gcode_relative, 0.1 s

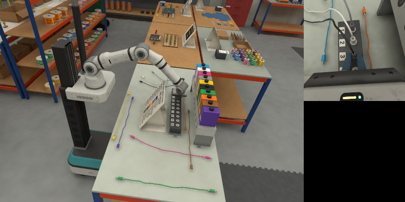R 721 79 76, -1 57 -82, 100 1 0, 14. Base. Camera 599 -1275 1066, -5 78 -62, 99 12 7

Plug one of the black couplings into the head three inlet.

G91 G1 X0.0 Y-0.4 Z0.0 A-0.1 B-0.2 C0.1 S27.5
